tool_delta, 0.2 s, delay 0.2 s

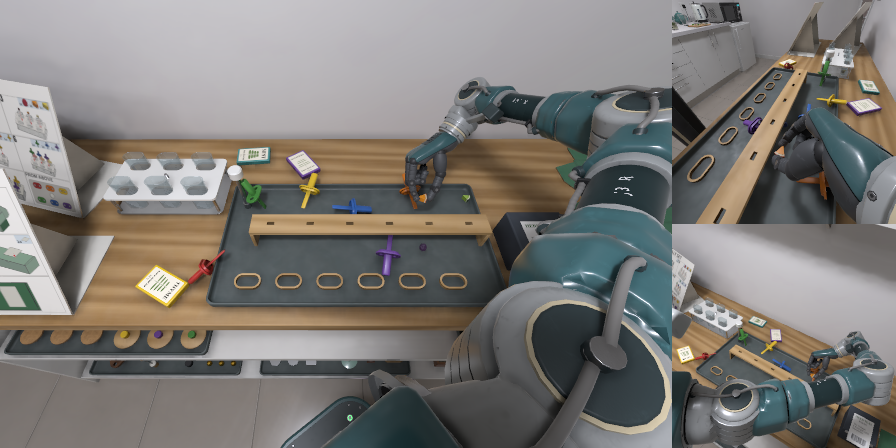R 192 504 435, 1 81 -59, -100 -2 -4, 6, tips 16 31 124, 15 60 126, 7 44 71, -10 41 62, -22 39 56. Base. Head -34 54. Camera 1481, 0 82 58, 100 0 0

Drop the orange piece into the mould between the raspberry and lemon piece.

R509516492516492470494t500503499i500498499m500500501r500500500l500500500 B500500500
